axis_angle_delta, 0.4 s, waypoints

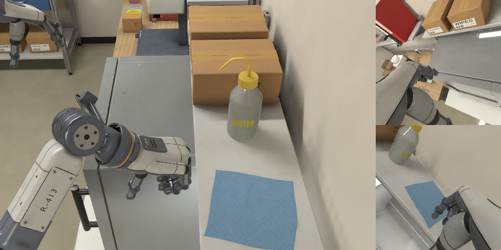R 390 -499 1567, 12 -11 -99, 88 -45 16, 57, tips 21 -29 116, 21 57 125, 6 30 84, -8 26 89, -19 31 91. L 415 -37 1623, 0 0 -100, -100 0 0, 96, tips 15 12 123, 21 -106 124, 4 -106 125, -13 -107 122, -28 -104 102. Camera 83 -827 2124, 53 50 -68, 69 -73 0

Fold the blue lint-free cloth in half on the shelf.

right position: 5.5 -2.3 -5.2; rotation: -0.21 -0.30 -0.93 19.9; gripper: 5.9; thumb: 0.0 -0.1 -0.1; index: 0.0 0.0 0.0; middle: 0.0 0.4 -0.8; ring: 0.0 0.1 -1.0; little: 0.2 -0.2 -0.8
left position: 0.0 0.0 0.0
